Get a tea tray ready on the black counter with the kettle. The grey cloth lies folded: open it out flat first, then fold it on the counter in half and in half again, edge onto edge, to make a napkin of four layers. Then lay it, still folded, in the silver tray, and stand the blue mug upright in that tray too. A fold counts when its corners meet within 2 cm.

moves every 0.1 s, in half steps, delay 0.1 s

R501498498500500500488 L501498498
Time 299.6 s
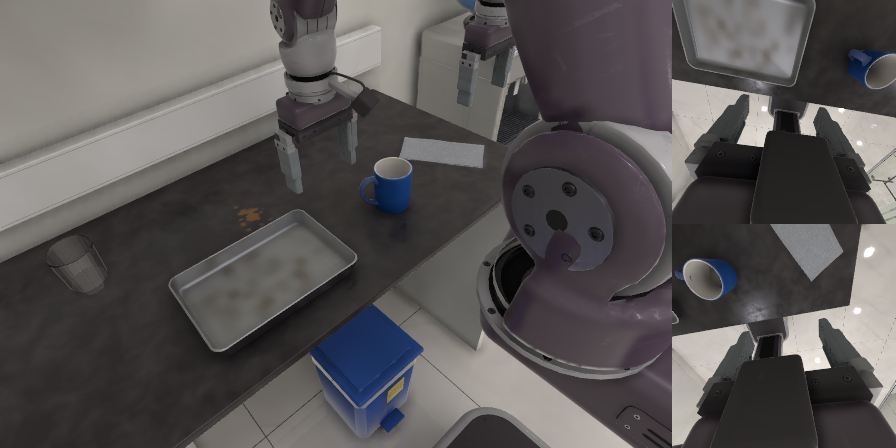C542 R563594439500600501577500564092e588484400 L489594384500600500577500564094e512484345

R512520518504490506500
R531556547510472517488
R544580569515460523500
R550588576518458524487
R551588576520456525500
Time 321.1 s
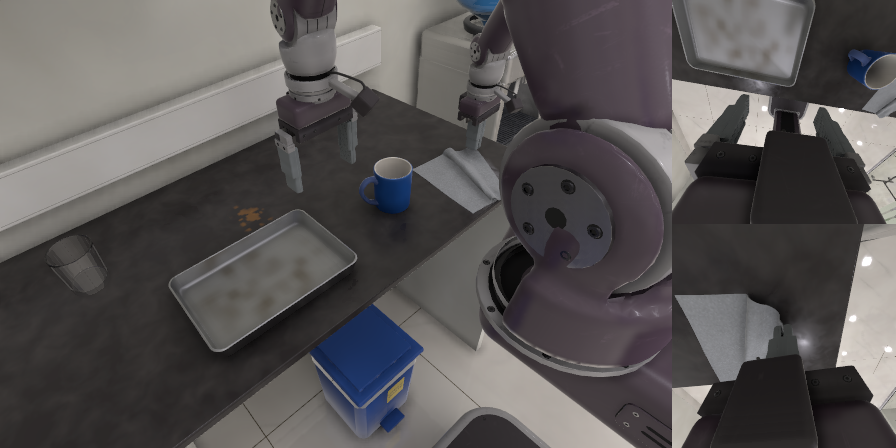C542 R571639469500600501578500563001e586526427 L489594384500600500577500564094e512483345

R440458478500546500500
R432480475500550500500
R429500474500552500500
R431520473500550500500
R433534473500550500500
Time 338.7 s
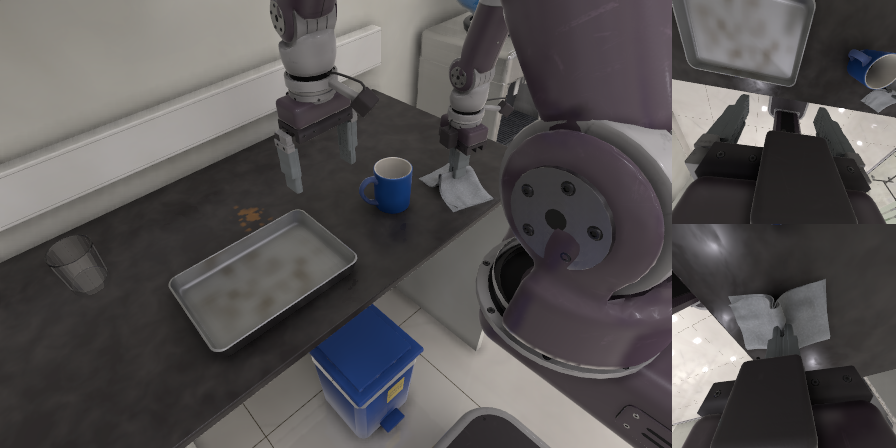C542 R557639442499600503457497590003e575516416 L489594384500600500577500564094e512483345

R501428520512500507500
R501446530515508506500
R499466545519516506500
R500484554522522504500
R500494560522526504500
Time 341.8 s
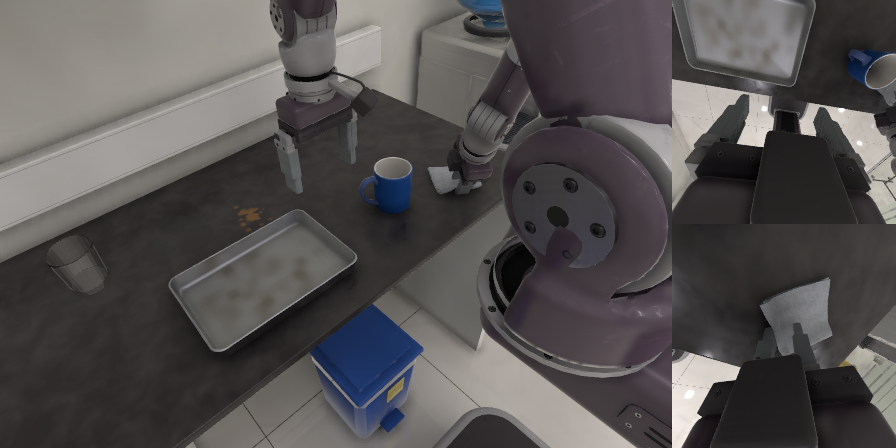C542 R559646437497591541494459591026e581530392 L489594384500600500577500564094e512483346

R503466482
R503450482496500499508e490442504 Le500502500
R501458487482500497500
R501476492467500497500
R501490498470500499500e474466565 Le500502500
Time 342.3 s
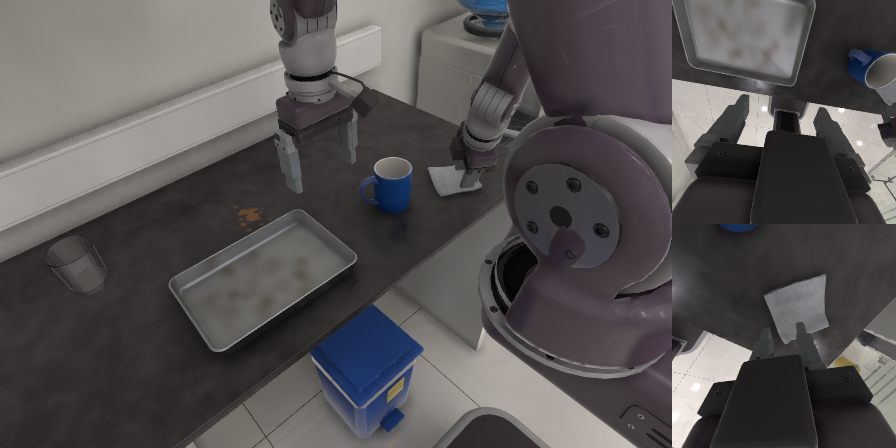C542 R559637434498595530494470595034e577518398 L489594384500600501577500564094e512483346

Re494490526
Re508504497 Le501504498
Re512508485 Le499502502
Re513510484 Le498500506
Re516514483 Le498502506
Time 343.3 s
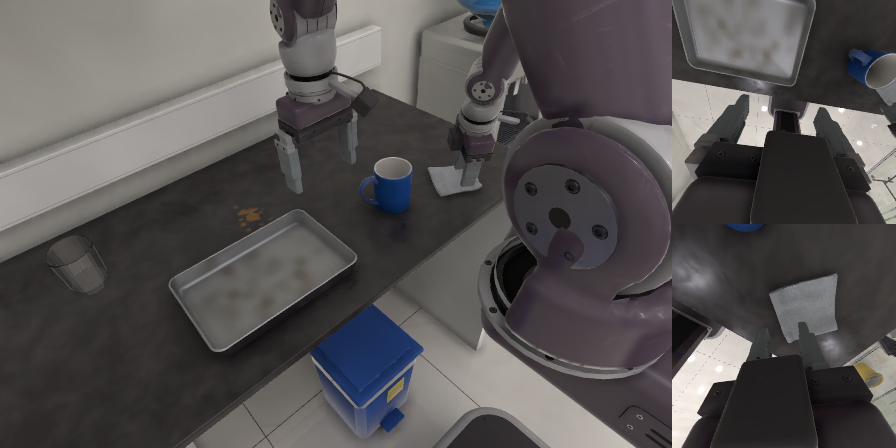C542 R560638434500600509494491599040e577518407 L489594384500600501577500564094e512483346

R498506499480500501500
hold
R501496496500500500500
hold
hold
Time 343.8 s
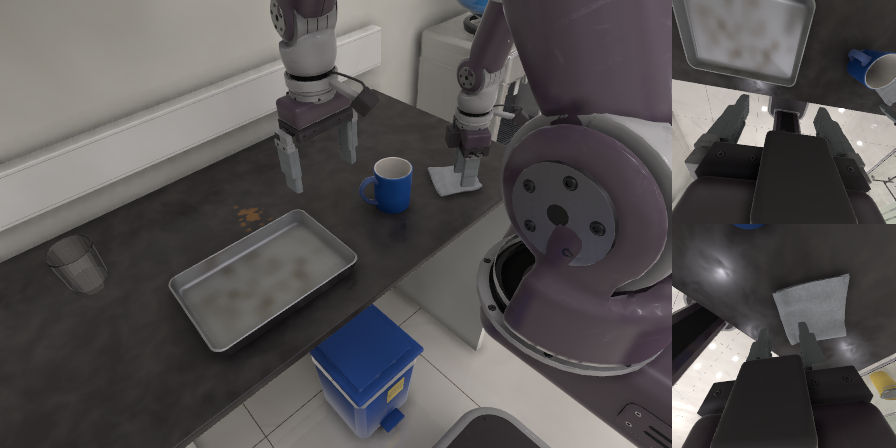C542 R560639434500600500494500600040e576518411 L489594384500600500577500564094e512483346

hold
hold
R500498500
hold
hold
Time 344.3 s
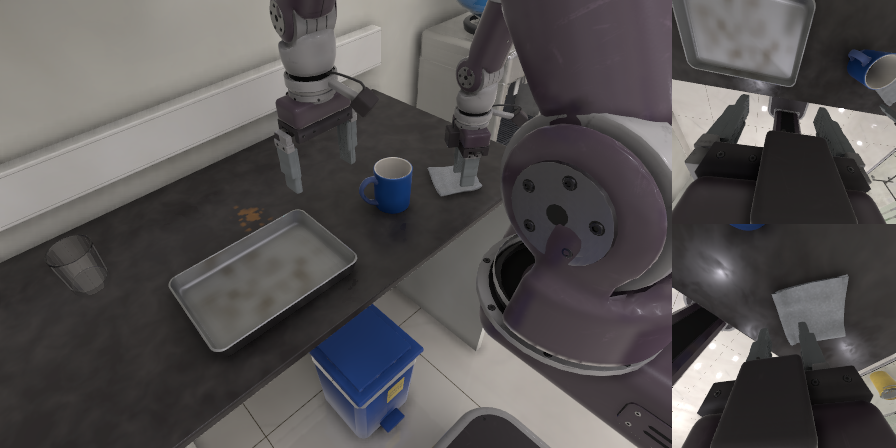C542 R559639435500600500494500600040e576518411 L489594384500600500577500564094e512483346

hold
hold
R498528506500492500500
R496552511500484500500
R496554509500486500500
R498536506502492501492
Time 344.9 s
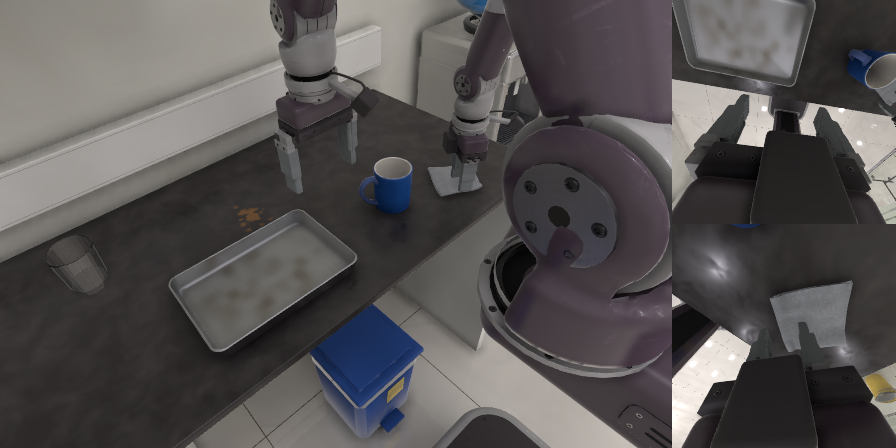C542 R559646436501600500487500599040e575527414 L489594384500600500577500564094e512483346

R499516502
R501504503500500500493
R500504504
R500504506500500500493
R502504507
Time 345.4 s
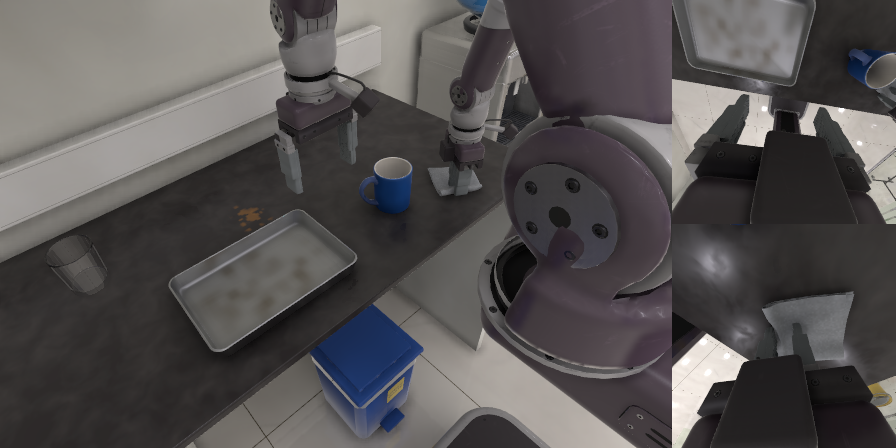C542 R558649438500600500485500599018e574529414 L489594384500600500577500564094e512483346

R502504507500500500493
R502504507
R500504504498500499496
R500504506
R500504506
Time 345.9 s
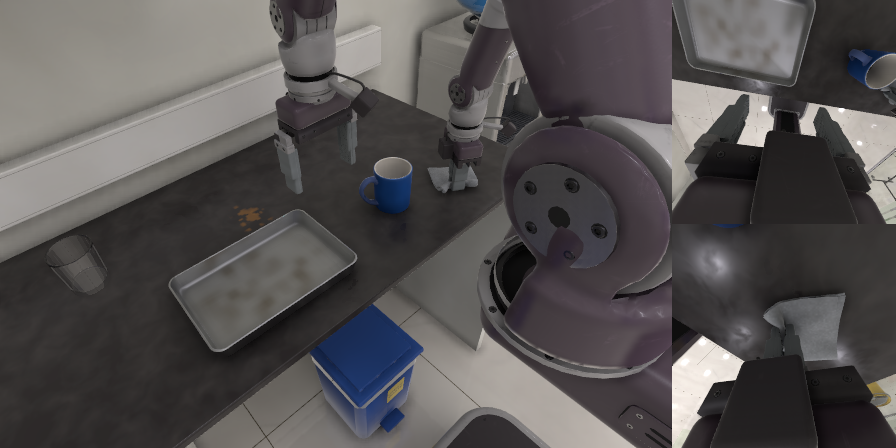C542 R558649440500600500485500599008e575529415 L489594384500600500577500564094e512483346

R500504504
R501504503
hold
hold
hold
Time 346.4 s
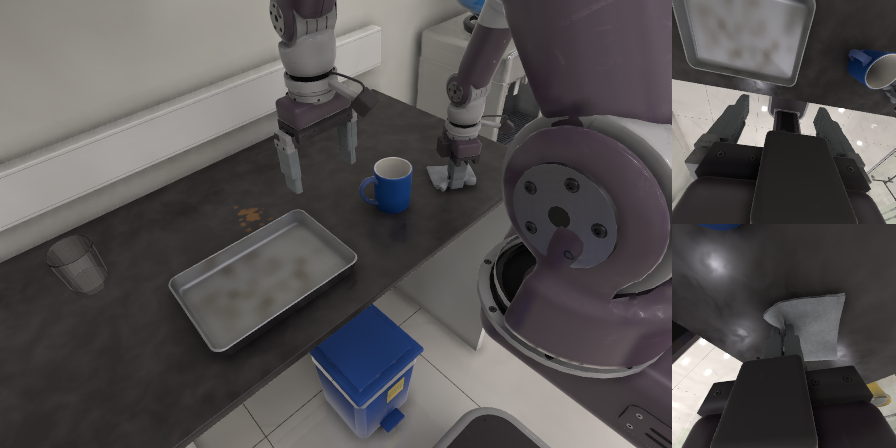C542 R557649441500600500485500599008e575530416 L489594384500600500577500564094e512483346

R503502499
R502494501
R500484504
R501468509
R500458511
R500470506
hold
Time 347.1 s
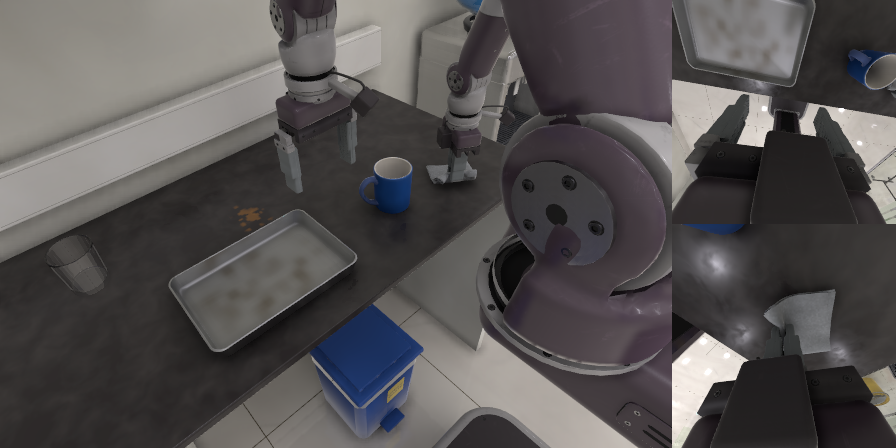C542 R557642444500600500485500599007e576524416 L489594384500600500577500564094e512483346

R501498498
R500498500
R500492500 L495500491
R501464503 L469500460500492500500
R498432506 L437500425500484500500
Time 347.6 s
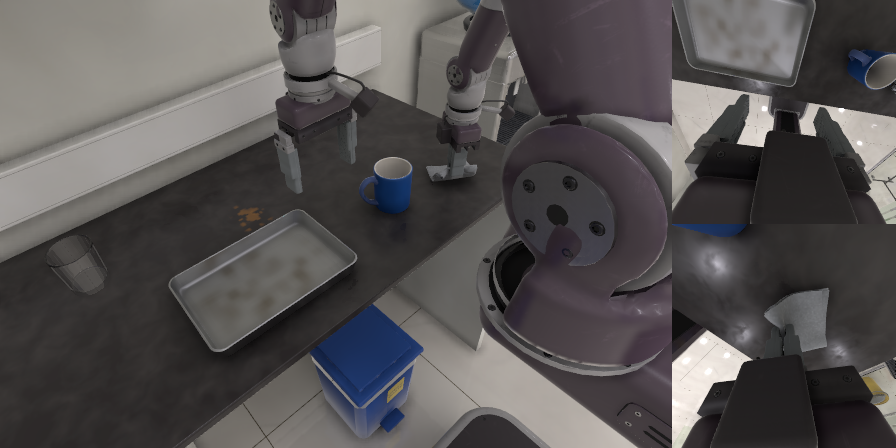C542 R557640444500600500485500599007e576522415 L487595381500600500576500565094e510482344

R491412505502498501500 L419502405500480500500
R486406499504496501500 L414502401500480500500
R479402494504494501500 L414502403499480502500
R475400488504494501500 L417502405499480502500
R473396487506492502500 L417502405499480502500
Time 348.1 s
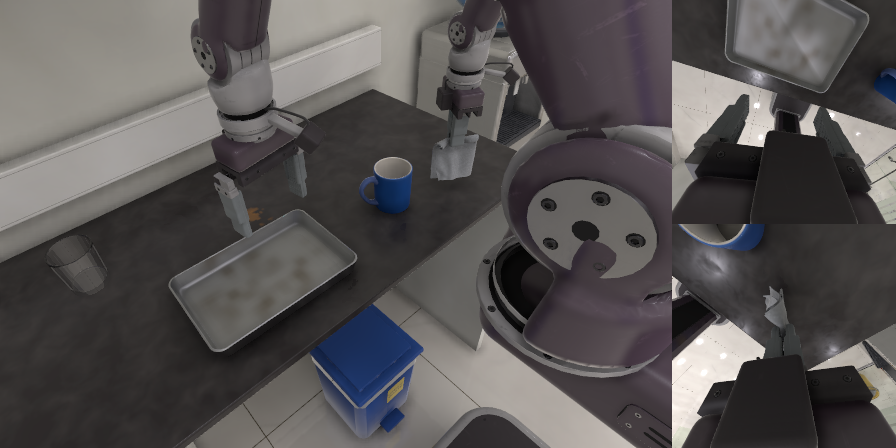C542 R553615444499600503481496598007e578503408 L465595357500600501563499578094e497482331

R475404488506492502500 L417502405497480501500
R483438489 L417502405497480501500
L417502405499480502500
R500498500 L417502407499480502500
R502500501 L423500413497480501500
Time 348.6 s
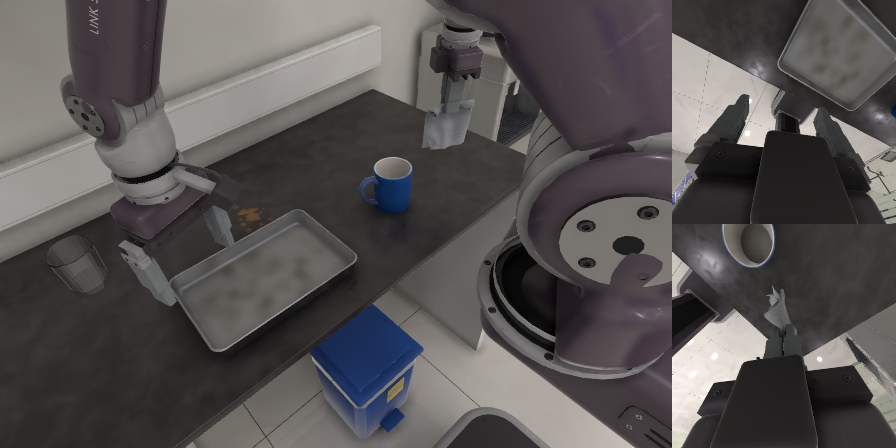C542 R549602442498600506478494597007e580494402 L443596332501600501548498588094e485486317

L452500442
L484498476499496504500
hold
hold
L502498501
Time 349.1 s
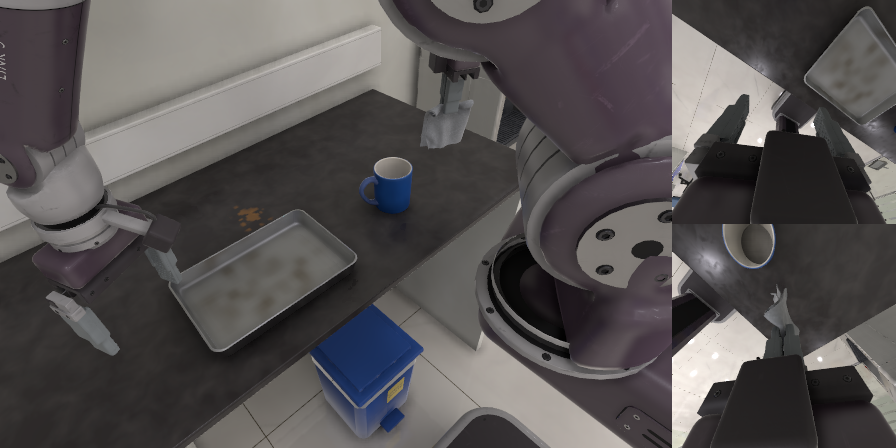C542 R549602442498600506478494597007e580494402 L437596325500600501543499590094e482488313

hold
hold
R503498499
hold
R504498500
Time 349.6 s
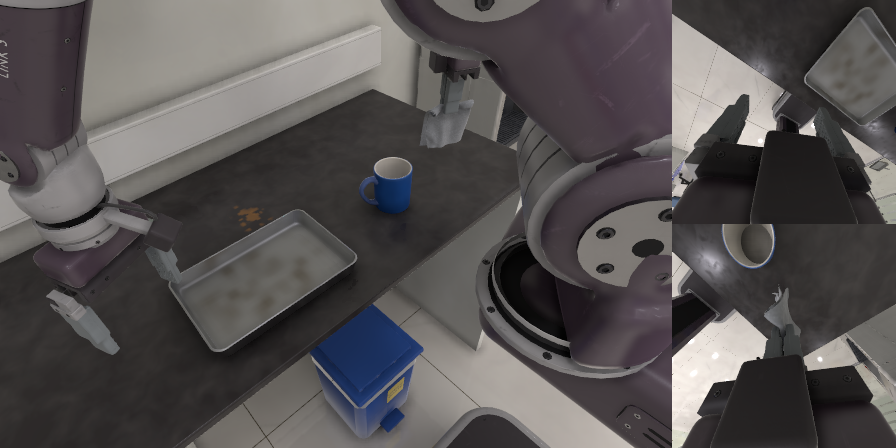C542 R549602442498600506478494597007e580494402 L437597325500600500543500590094e482488313

hold
hold
hold
hold
R467488485504494501500
R433480469507490503500
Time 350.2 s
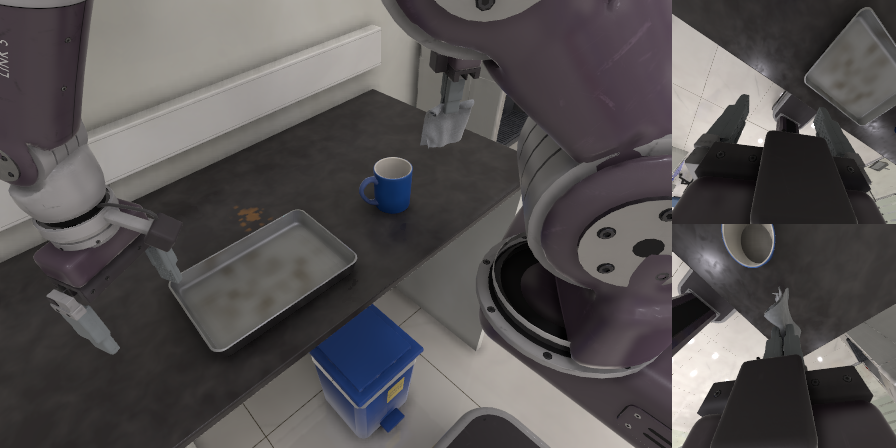C542 R549602442498600506478494597007e579493401 L437597325500600500543500590094e482488313

R412478461509488504500
R409482459510488506500
R402488459510486506500
R401496456512484507500
R399500458512484507500
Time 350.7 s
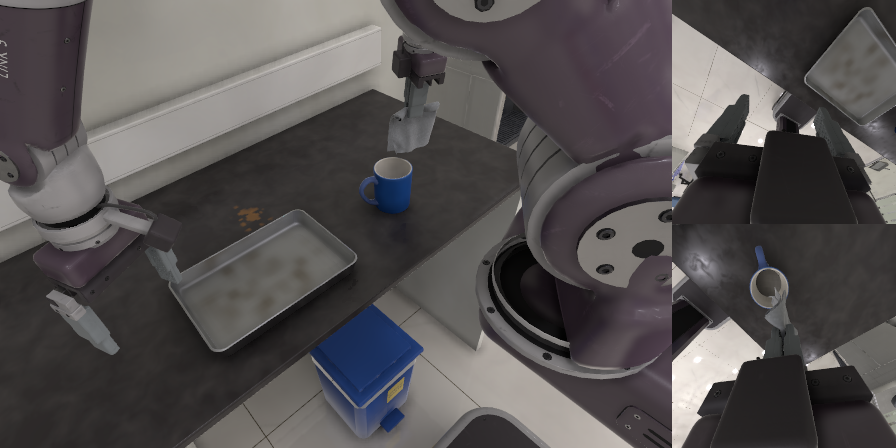C542 R525598431493599514467484593007e568494392 L436597325500600500543500590094e482488313

R397500457512482507500
R397500455514482508500
R397500455513482510500
R399504456513484510500
R400508458512484507500
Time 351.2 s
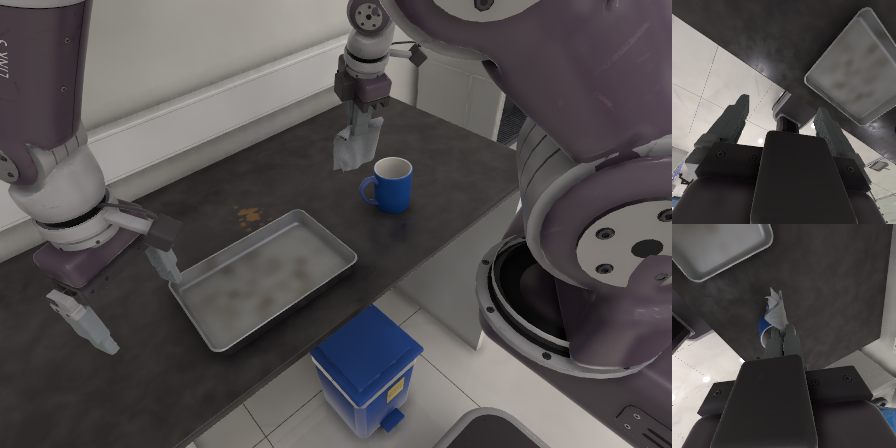C542 R498598419485596524455471585007e555502383 L436597325500600500543500590094e482488313

R400518460512484507500
R401528463512484507500
R406538465512484507500
R412542467510486508500
R424550470508488507500
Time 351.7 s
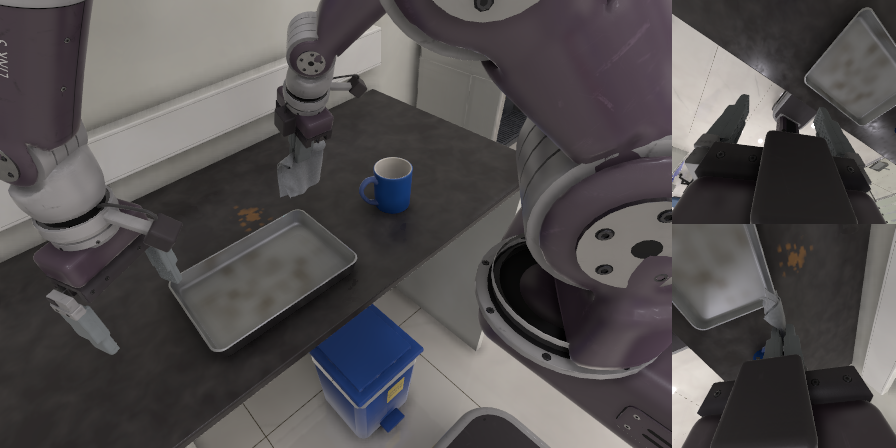C542 R472606409477592531446461574007e542519376 L436597325500600500543500590094e482488313

R436554472509490506500
R458558477
R481560482
R505560476
R523558470
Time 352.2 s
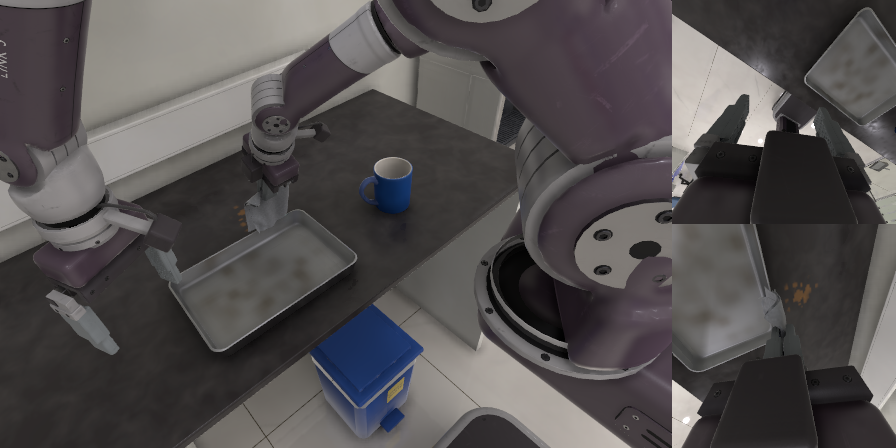C542 R460622402473590534443457570007e537539372 L436597325500600500543500590094e482487313

R534548464
R535538460
R538536459
R539538457
R539544455
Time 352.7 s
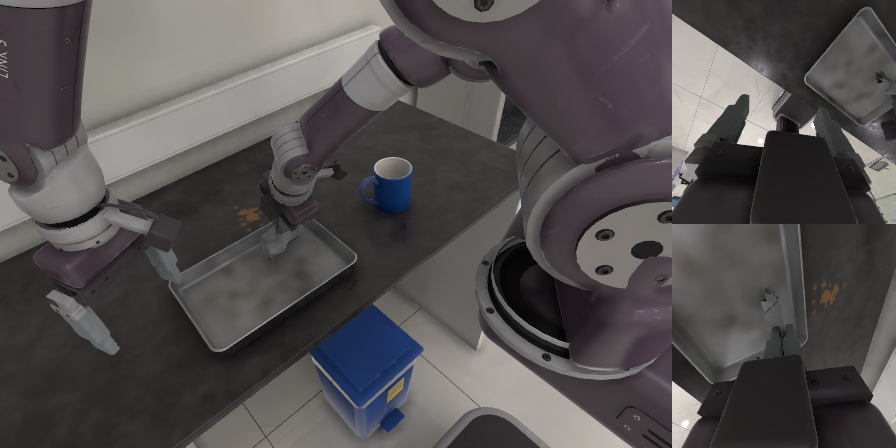C542 R469634391472590534443456569007e539540366 L436597325500600500543500590094e482488313

R536546458
R534548462
R531544465
R526530472
R521512478
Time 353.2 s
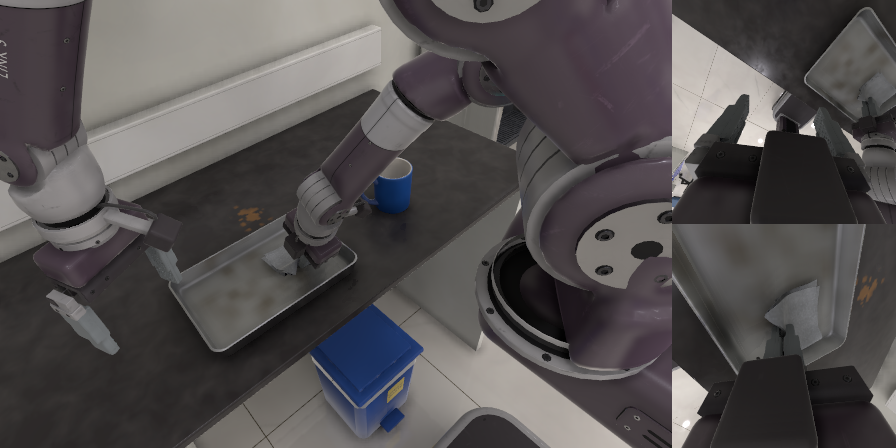C542 R476645382473590534443456570007e542545361 L436597325500600500543500590094e482488313

R513502488
hold
hold
hold
R505494498500500500506
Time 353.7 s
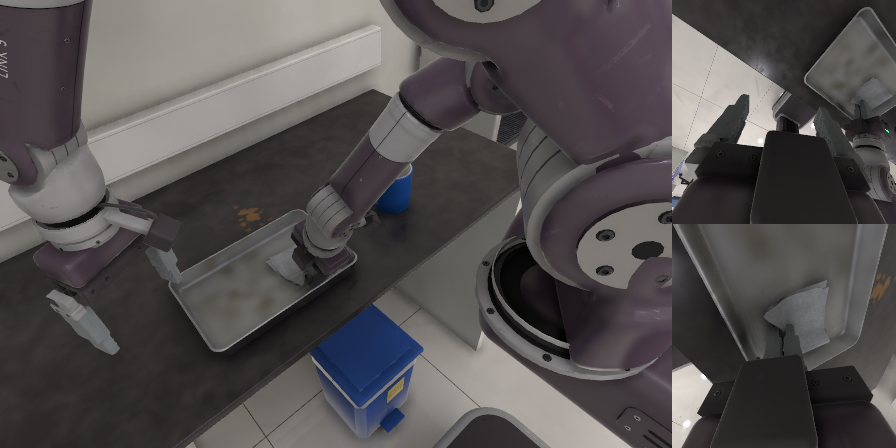C542 R478646380473590534443456569007e542545360 L436597325500600500543500590094e482488313

R506492496500500500515
R507490494
R509486493
R509464493
R511440494498500499509
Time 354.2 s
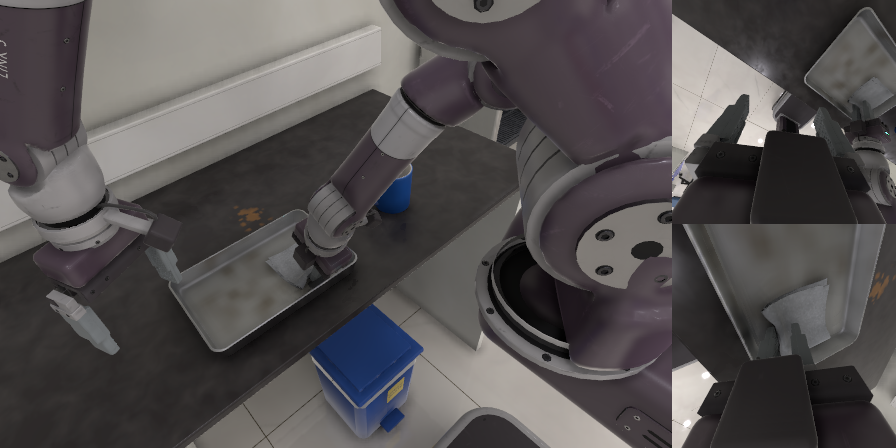C542 R479644379473590534443456569022e543541359 L436597325500600500543500590094e482488313

R519434507484504487500
R525440523465510473509
R526446536452512464500e478458571
R526452536448512462500
R520468521461506474500
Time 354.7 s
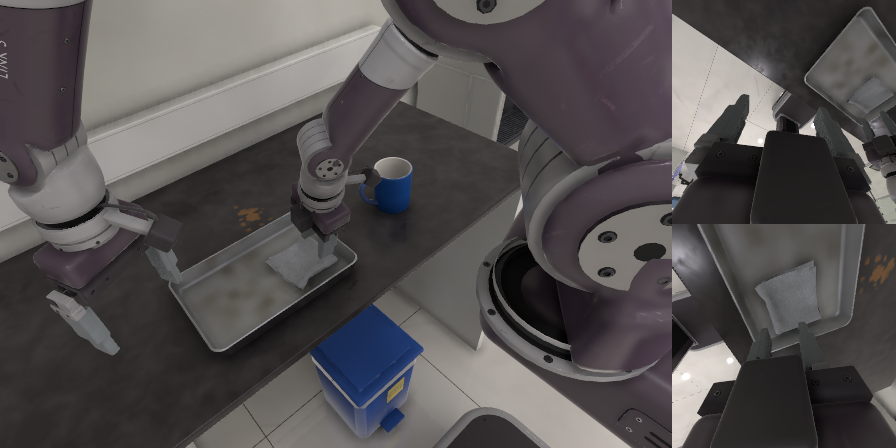C542 R484629384492599512442486580040e540527372 L436597325500600500543500590094e483488313

R509484506
hold
hold
hold
hold
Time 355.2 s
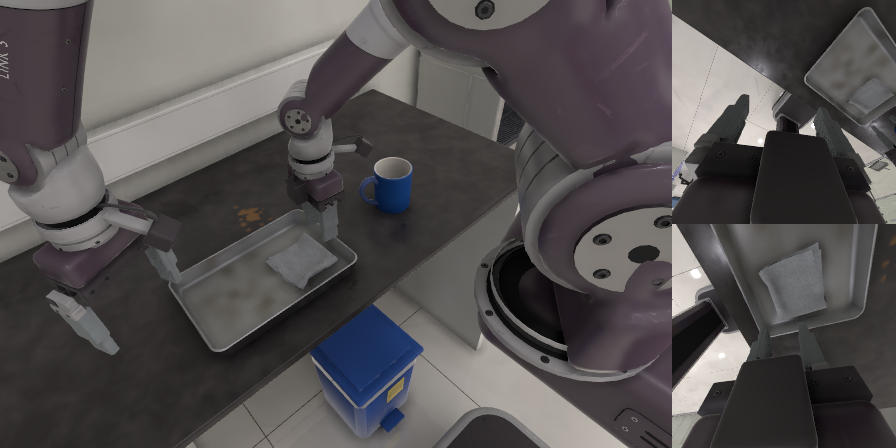C542 R485626386500600500443500582040e540528374 L437597324500600501543500590094e483488313

R503498503
hold
hold
R504498500
hold
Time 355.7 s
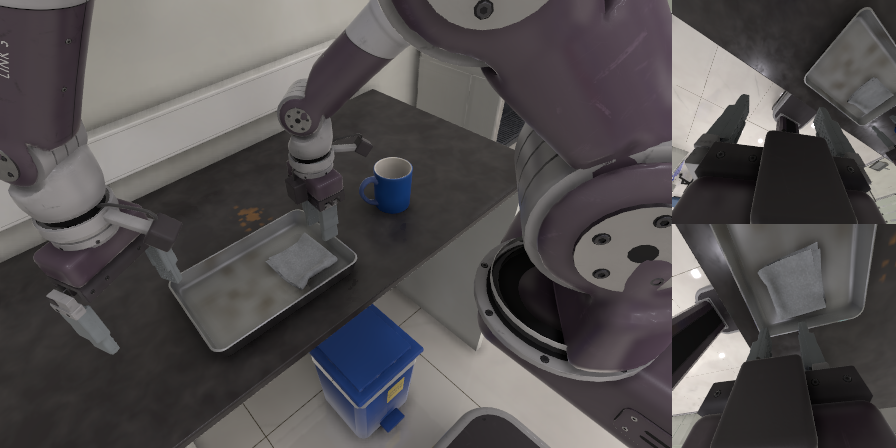C542 R485626386500600500443500582040e540528375 L436597325500600500543500590094e483488313

hold
R543466515500514500500 L536502540500498500500
R583434529500526500500 L569506581500496500500
R606418536500530500500 L589504600499494502500
R611422535500530500500 L592504599501494503500
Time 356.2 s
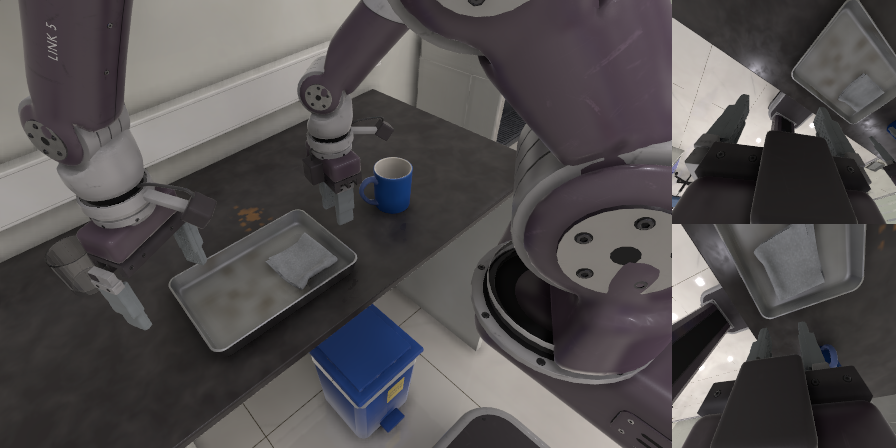C542 R498616391499600500455500589040e548511378 L447598338499600500540500591094e488486321

R611428540501532498500 L588508597502494501500
R612440542499532497500 L583510595502496501500
R617456551499536497500 L584510598502496501500
R623472558499538497500 L585508600502494501500
R628484564500538496500 L587508599502494501500
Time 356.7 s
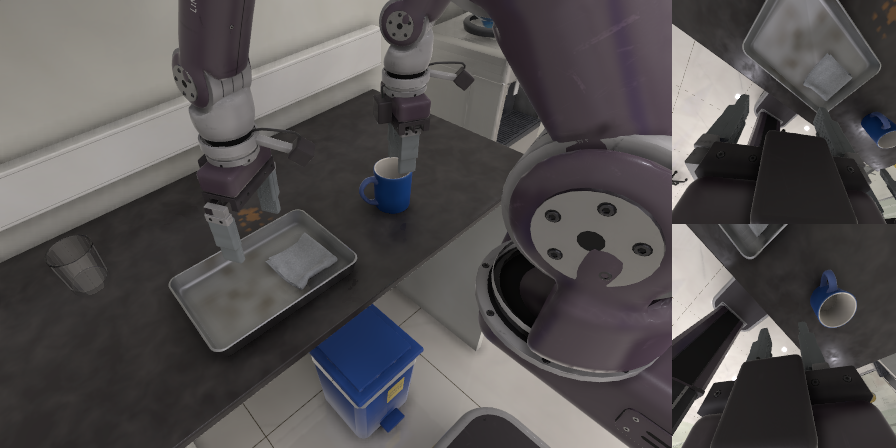C542 R527602404498600500484500599040e568492383 L469601364497600500536501593094e499486337

R627492565500538496500 L587508599502496501500
R627494565501538498500 L587508599502496501500
R627494565501538498500 L585508600503494499500
R628494564501538496500 L585512600503494499500
R625496565501540496500 L584516598504494501500
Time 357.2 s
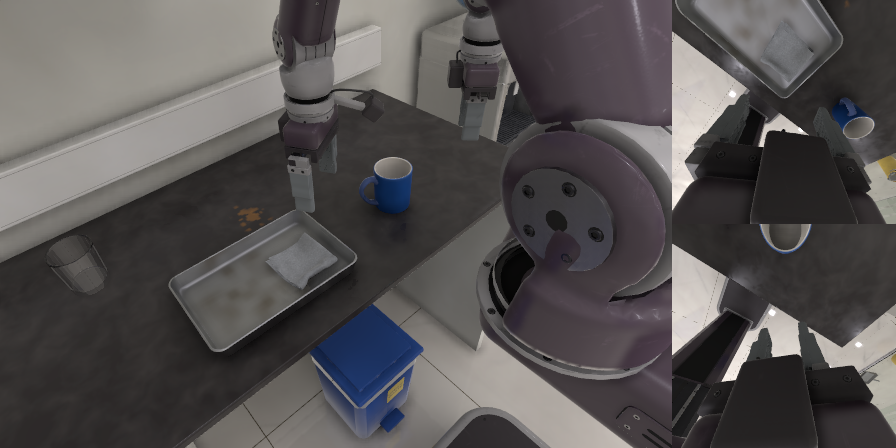C542 R563601424499600500522501598040e585486392 L493604393496600500531501595094e512491352

R625496565501540498500 L577520589
R627496565501538498500 L571524582504498501500
R627496565501538496500 L565526575503498503500
R625496565501538496500 L562528572503498503500
R623496564501538496500 L560530571505498504500
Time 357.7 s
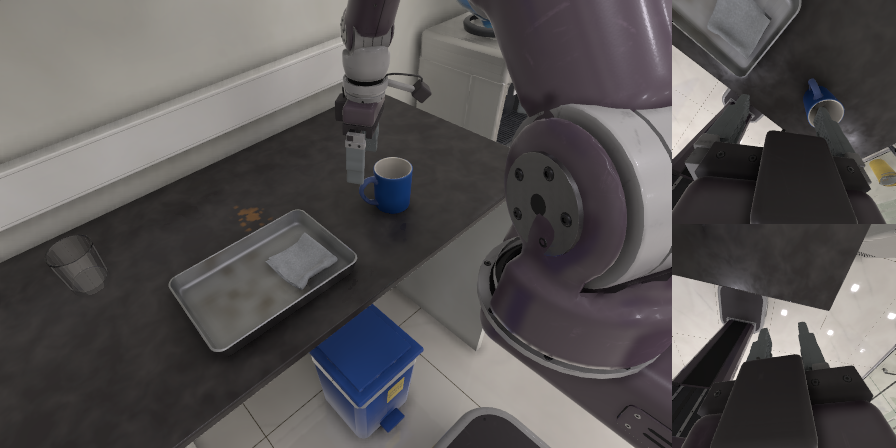C542 R592600440499600500550501586040e602486402 L509610412494600501528501596094e524502365

R616494561501536496500 L560534571505498504500
R573496538501524496500 L558532570504498506500
R530498512 L556530565
L534518539504498501500
R500496496
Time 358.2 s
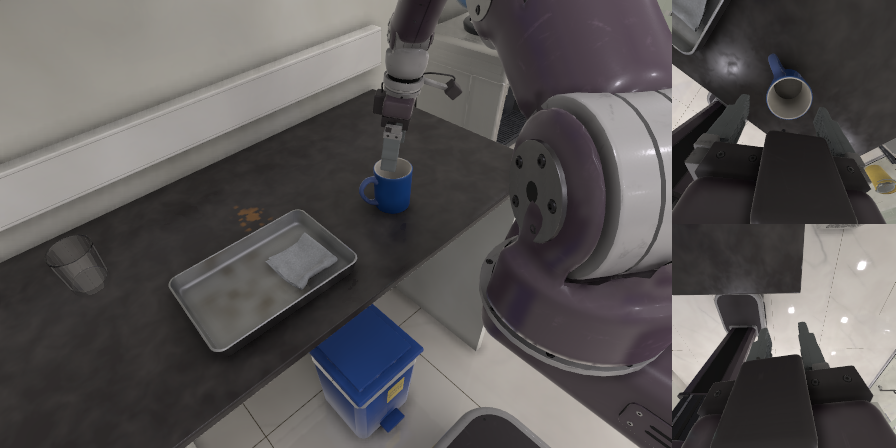C542 R608600449500600500565500576040e610488406 L523618429490599502526501597094e533516374

hold
L499498497
hold
hold
R499498497
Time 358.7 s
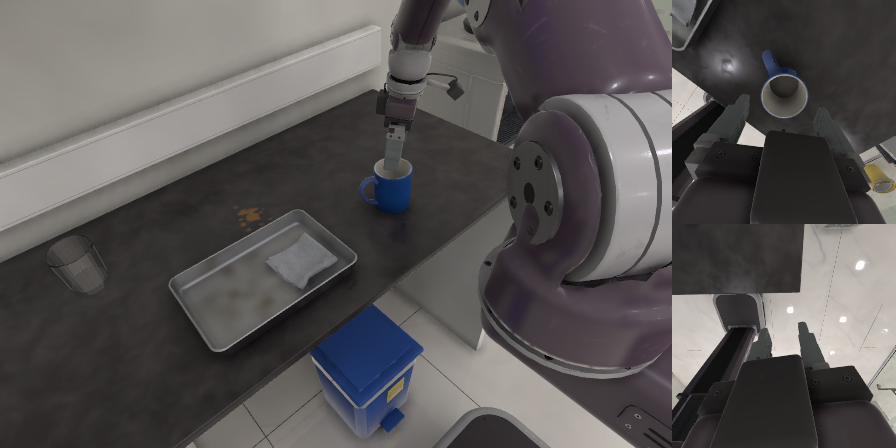C542 R608600449500600500565500576040e610488406 L523618429490599503526500597094e533516374

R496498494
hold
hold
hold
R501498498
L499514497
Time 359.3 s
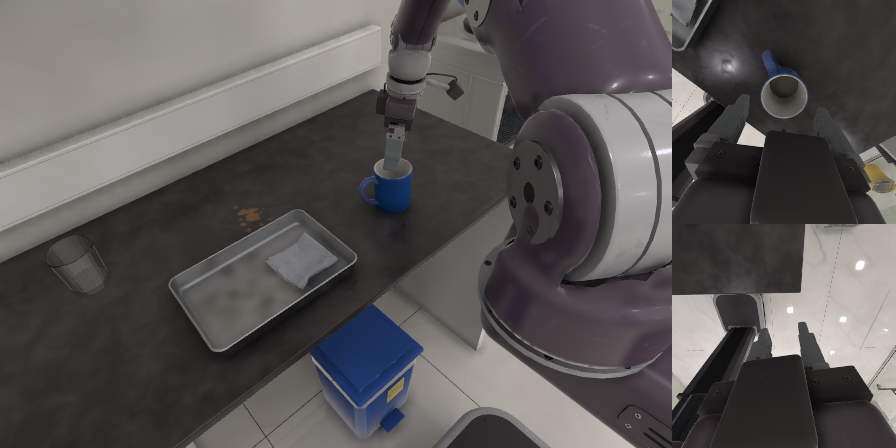C542 R607600448500600500565500576040e610488406 L523618429490599503526500597094e533516374

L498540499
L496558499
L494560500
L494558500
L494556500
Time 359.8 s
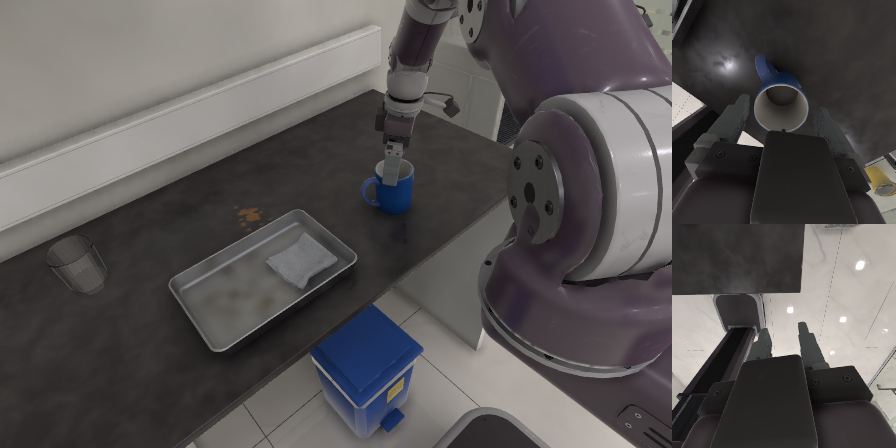C542 R607600449500600500565500576040e610488406 L522630429490599502526501597094e532528376

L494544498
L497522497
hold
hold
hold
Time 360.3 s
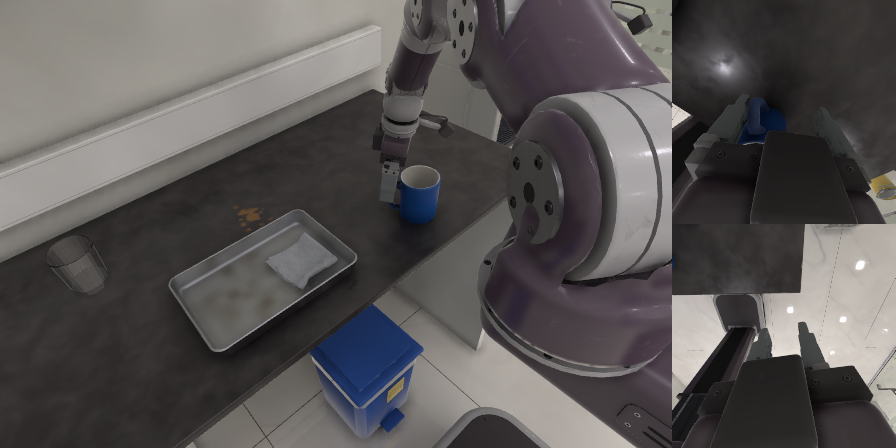C542 R607600449500600500565500576040e610488406 L521637430490599503526500597094e532533377

L501498498
L501498487
L502498468
L514498460
L535496466
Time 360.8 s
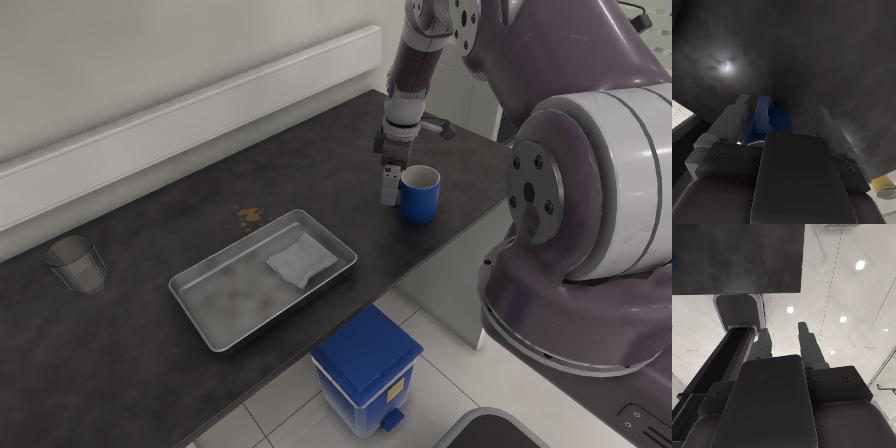C542 R607600449500600500565500576040e610488406 L522637425490599503526499597094e532529376

L552496473
L558498478
L547500484
L523500492
hold
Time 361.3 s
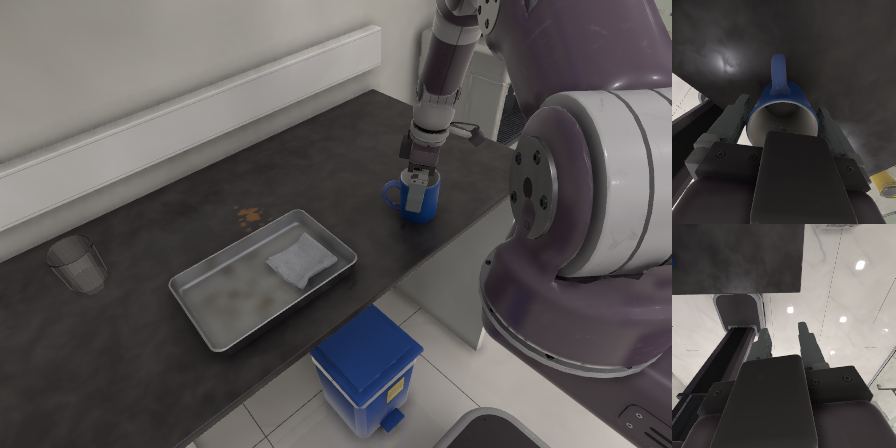C542 R607600449500600500565500576040e610488406 L534637421490599503526500597094e540526375

hold
hold
hold
L501496496
hold
L500496496
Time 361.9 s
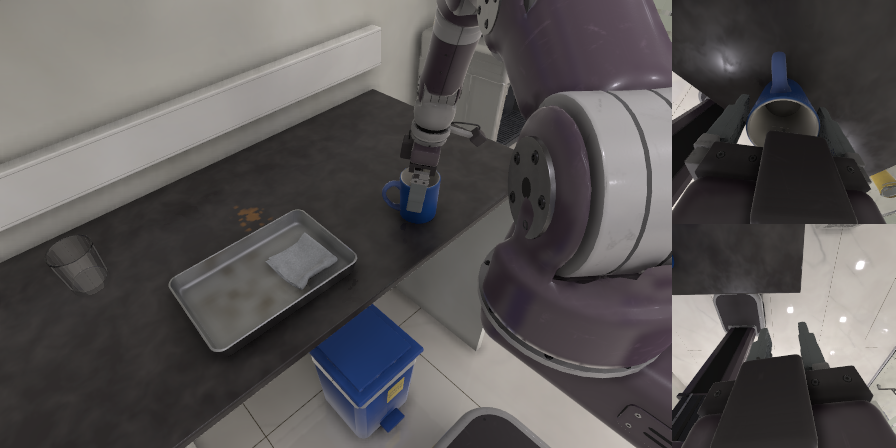C542 R607600449500600500565500576040e610488406 L534637421490599503526500597094e540526375

hold
hold
hold
L501498498500500500469
hold
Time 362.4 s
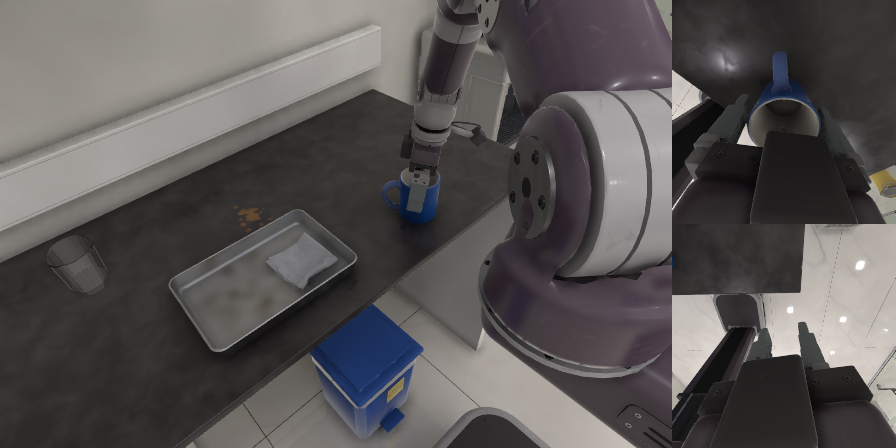C542 R607600449500600500565500576040e610488406 L534637421490599503526500597086e540526375

hold
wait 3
L500462496
L498428495
L487410490
L468418479500502500500
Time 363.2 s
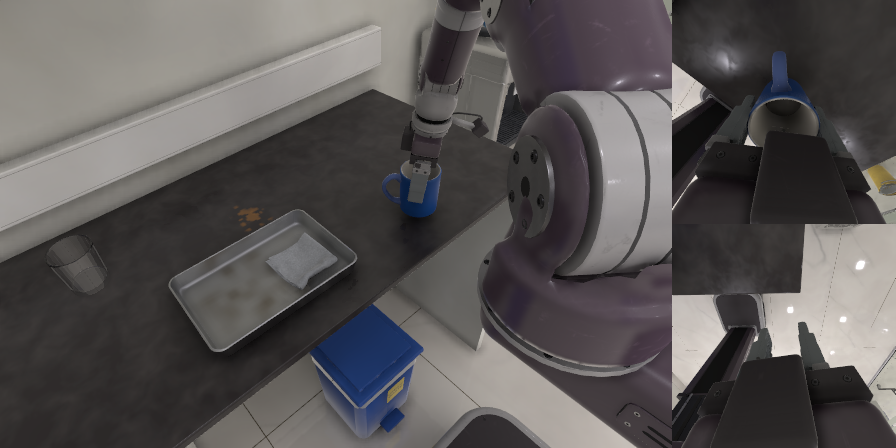C542 R607600449500600500565500576040e610488406 L534628420490599503526500597080e539516373

L440444461500506500500
L416472447497506501500
L401490439497506501500
L401494439500506500500
L401494439500508500500
